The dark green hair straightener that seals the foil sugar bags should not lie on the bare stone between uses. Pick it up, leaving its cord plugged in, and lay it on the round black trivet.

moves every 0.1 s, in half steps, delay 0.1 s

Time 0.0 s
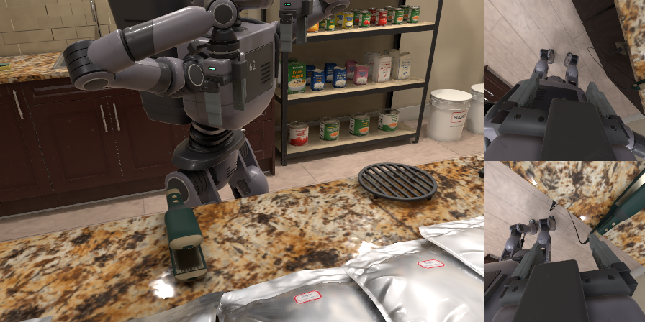C527 R483580456500600500451500413094e414548450 L528559530500600500451500413094e565532586

hold
R498500498500502500500
R494502494500504500500e494502504
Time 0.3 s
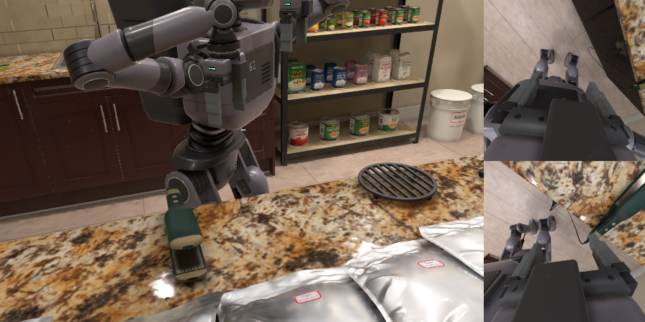C527 R483580456500600500451500413094e414548450 L528559530500600500451500413094e565532586

R489504485500506500500e488502507
R481504477500510500500e481506509
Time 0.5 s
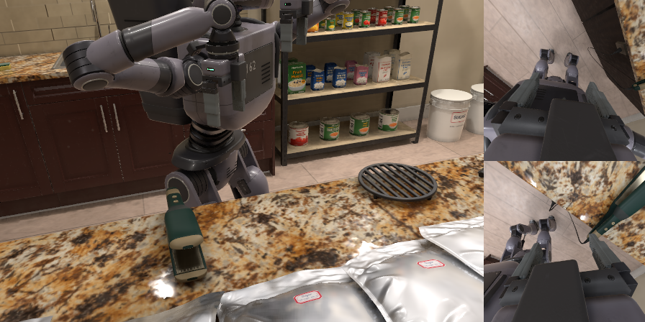C527 R482581455500600500449500414094e414548450 L528559530500600500451500413094e565532586

R474506470500516500500e473504516
R466508464500520500500e464492530
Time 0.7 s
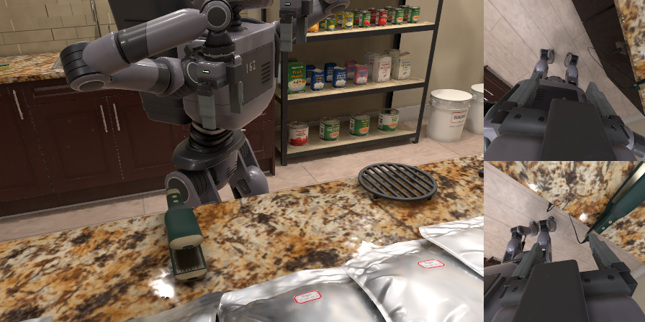C527 R480581452501600500445501416094e412549451 L528559530500600500451500413094e565532586

R459510455500524500500e460486537
R453514449500528500500e462490538
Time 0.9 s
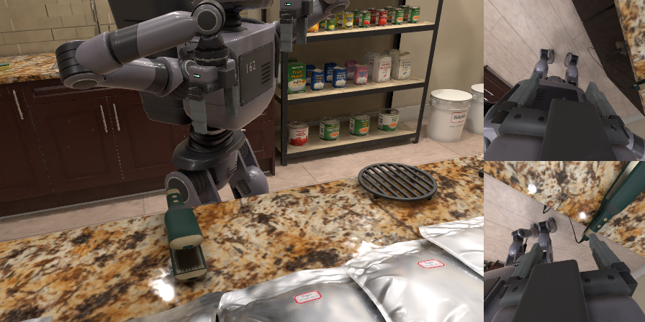C527 R476582447501600500439501421094e408548454 L528559530500600500451500413094e565532586

R451520447500530502500
R451526447498530502500
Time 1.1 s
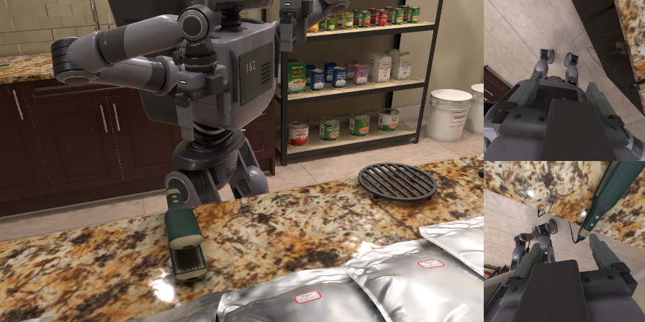C527 R471584442501600501430501428094e404547458 L528559530500600500451500413094e565532586

R451532447498532500500
R451538449500532500500
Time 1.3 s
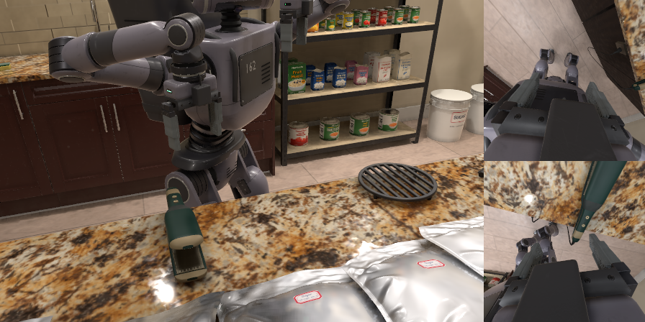C527 R465587436501600500423501437094e400547461 L528559530500600500451500413094e565532586

R455544453500532500500
R463552460498530502500
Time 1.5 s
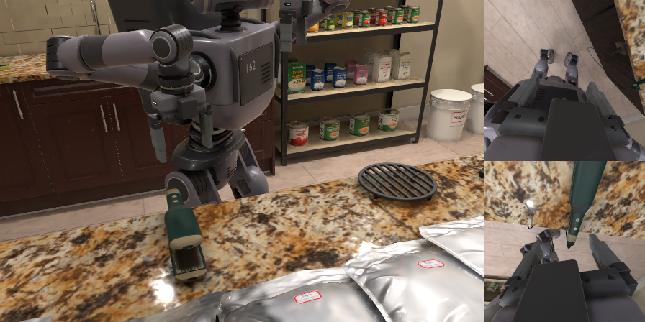C527 R460592430501600501415501447094e398547464 L528559530500600500451500413094e565532586

R472554470498526502500
R481554481500524500500
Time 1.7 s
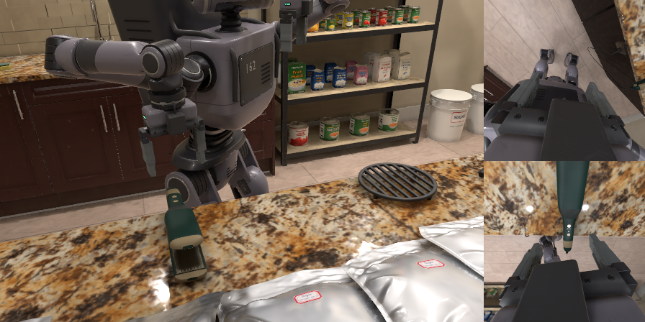C527 R456598426500600500410500457094e396546466 L528559530500600500451500413094e565532586

R491548487500522500500
R496540494500518500500
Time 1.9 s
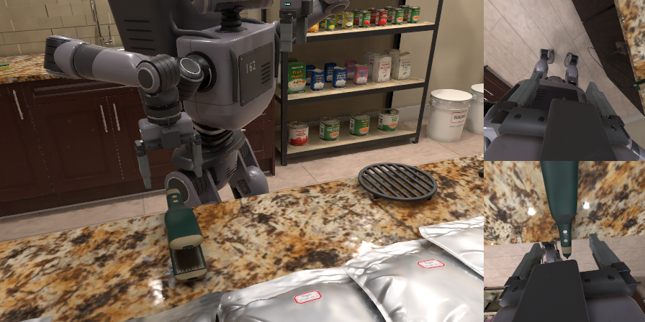C527 R455603424501600500406501465094e396546467 L528559530500600500451500413094e565532586

R498530498500512500500
R500520498498508500500
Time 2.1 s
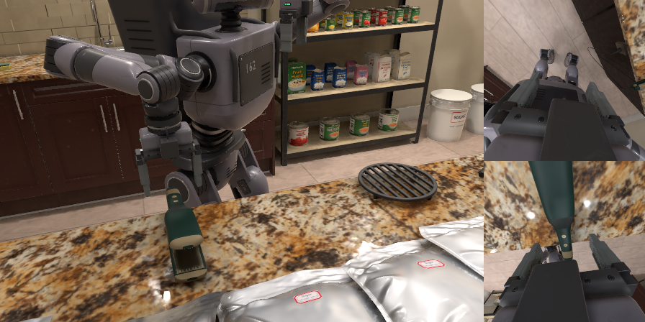C527 R454607424501600500404501471094e396547466 L528559530500600500451500413094e565532586

R502510498
R500504500
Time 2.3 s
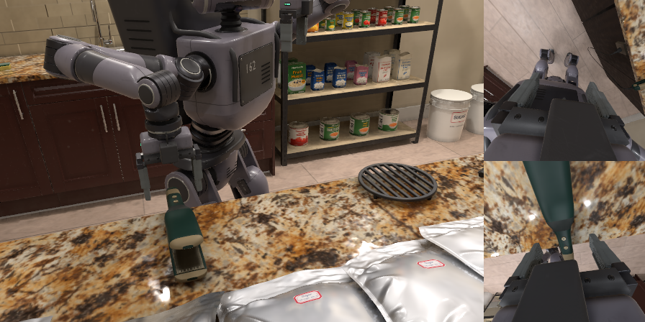C527 R454609424501600500404501473094e396547466 L528559530500600500451500413094e565532586

hold
hold
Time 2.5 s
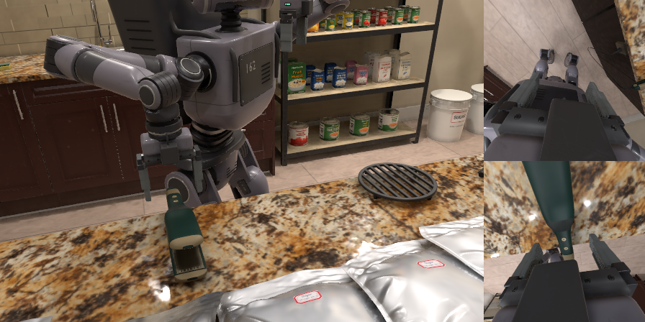C527 R454610424501600499404500473094e396547466 L528559530500600500451500413094e565532586

hold
R500504498
R500510498
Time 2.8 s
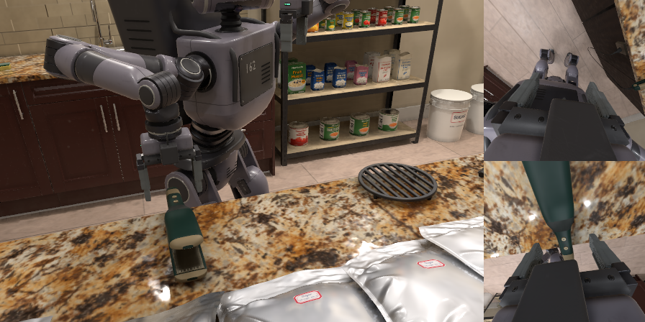C527 R454610424501600499404500473094e396547466 L528559530500600500451500413094e565532586

R502522496
R504532496
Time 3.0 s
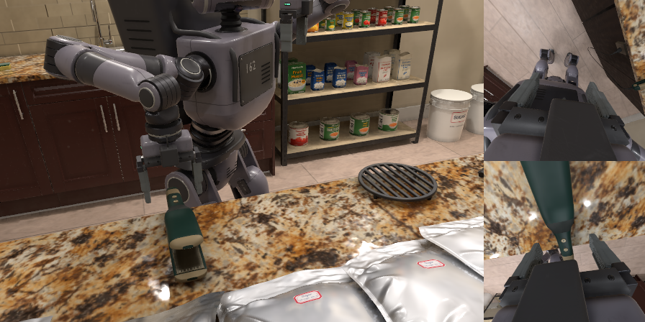C527 R454611423501600499404500473094e396547466 L528559530500600500451500413094e565532586

R502538498
R502540500
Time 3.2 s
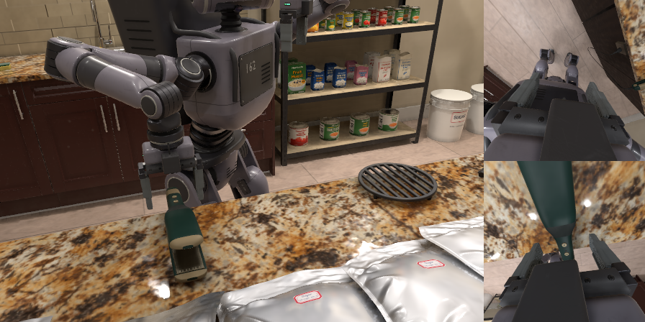C527 R455615423501600500404500473094e397547465 L528559530500600500451500413094e565532586

R502542500
R502542498
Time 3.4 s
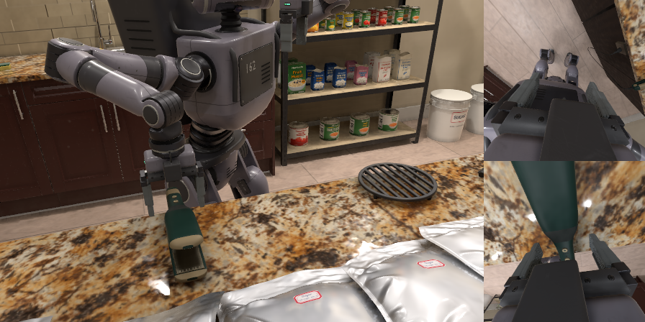C527 R455620423501600500404500473094e397548464 L528559530500600500451500413094e565532586

R502538498
R500532498
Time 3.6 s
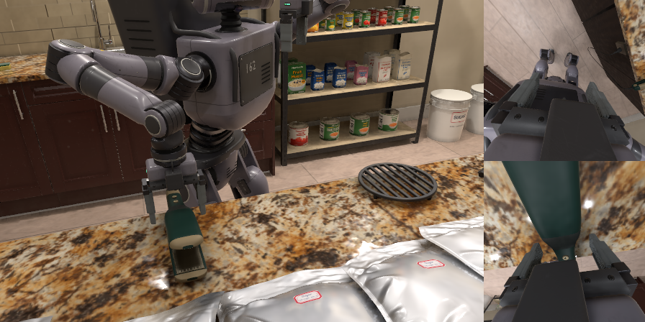C527 R455624423501600500404500473094e398549463 L528559530500600500451500413094e565532586

R500524498
R500514500
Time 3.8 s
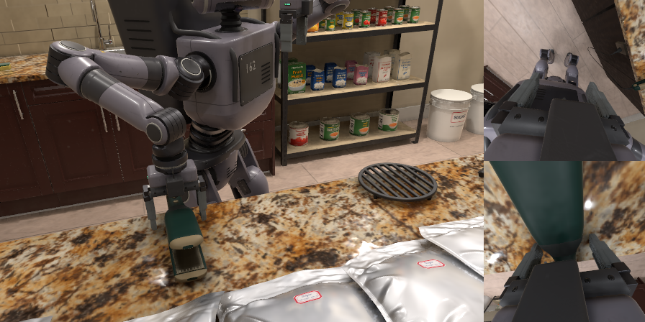C527 R455627422501600500404500473094e399549462 L528559530500600500451500413094e565532586

R500506500
hold
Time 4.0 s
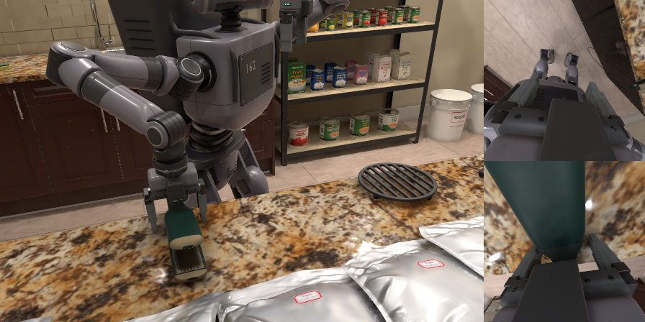C527 R455629423501600500404500473094e399550461 L528559530500600500451500413094e565532586

R500500500500500500492
hold
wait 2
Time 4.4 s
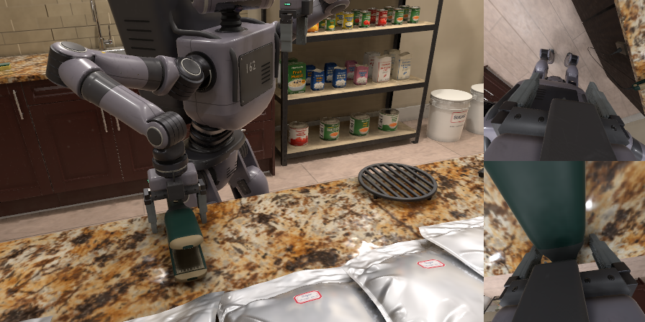C527 R455629423501600500404500473094e399550461 L528559530500600500451500413094e565532586

hold
R500500500500500500492
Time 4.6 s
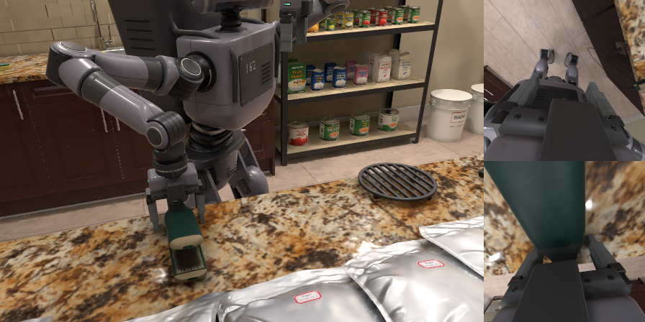C527 R455629423501600500404500473086e399550461 L528559530500600500451500413094e565532586

hold
R500500500500500500492
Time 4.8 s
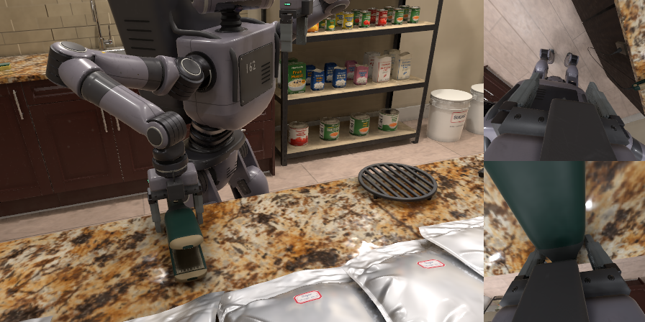C527 R455629423501600500404500473078e399550461 L528559530500600500451500413094e565532586

hold
R500500500500500500492
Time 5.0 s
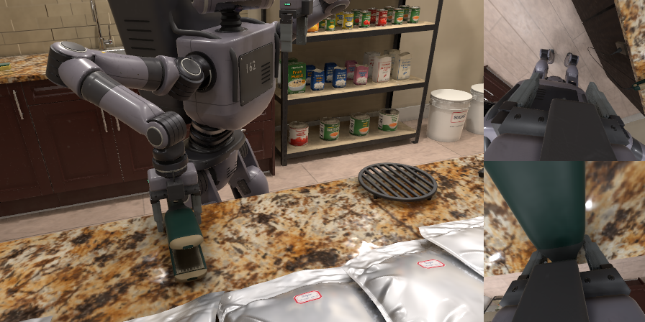C527 R455629423501600500404500473070e399550461 L528559530500600500451500413094e565532586

hold
R500500500500500500492
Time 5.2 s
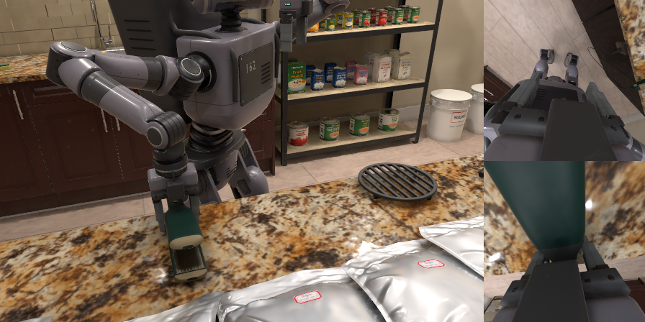C527 R455629423501600500404500473062e399550461 L528559530500600500451500413094e565532586

hold
R500500500500500500492
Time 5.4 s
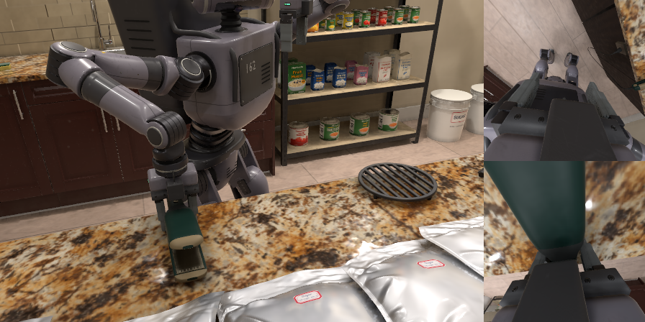C527 R455629423501600500404500473054e399550461 L528559530500600500451500413094e565532586

hold
R500500500500500500492
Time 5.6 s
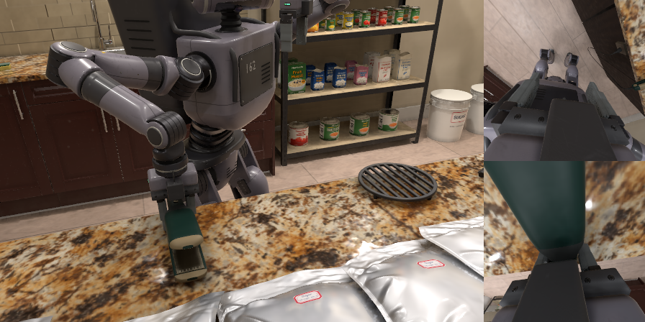C527 R455629423501600500404500473046e399550461 L528559530500600500451500413094e565532586

hold
R500500500500500500492
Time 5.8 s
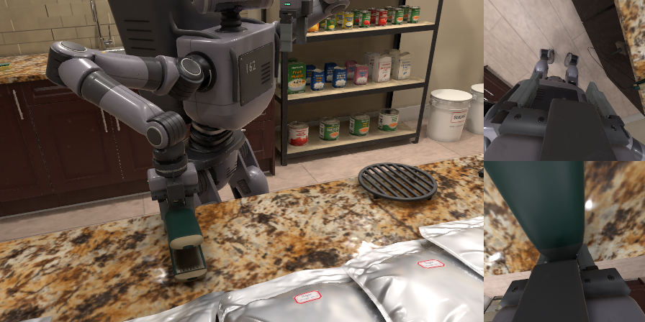C527 R455629423501600500404501473041e399550461 L528559530500600500451500413094e565532586

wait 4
R500496500
R500492500
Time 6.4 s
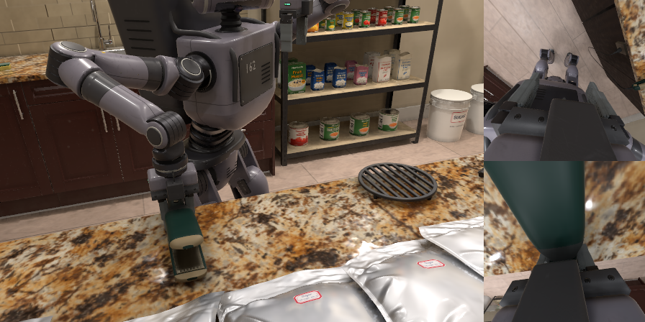C527 R455629423501600500404501473041e399550461 L528559530500600500451500413094e565532586

R500482500
R500474500
